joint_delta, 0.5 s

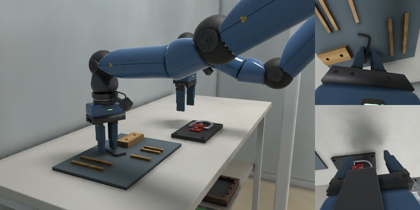R joints 4 30 83 0 -113 -4, 601 -252 917, 0 0 -100, 0 -100 0, 94. L joints -9 53 33 0 -85 -21, 697 117 868, 0 0 -100, 50 87 0, 24. Torso joints 681. Camera 240 760 1159, 42 -88 -22, -91 -43 0

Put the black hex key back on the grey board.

L499472603500426501540
